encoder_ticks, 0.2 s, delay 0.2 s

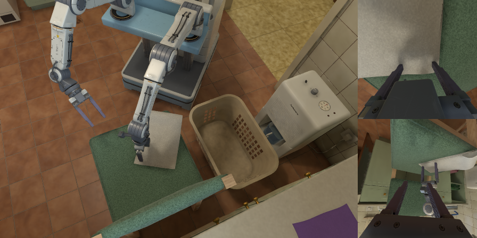R joints 4 54 88 -96 -52 46, 860 -29 656, 36 77 -53, -91 42 0, 52. L joints 0 74 51 0 52 106, 877 182 506, 5 0 -100, 96 27 5, 80. Torso joints 429. Camera 1167 431 1606, -42 -12 -90, -36 93 4
2088,2663,3051,957,1452,2576,52,2044,2888,2629,2046,2642,3253,80,429

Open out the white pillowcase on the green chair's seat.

2088,2663,3050,957,1452,2576,52,2041,2892,2631,2046,2667,3232,80,429
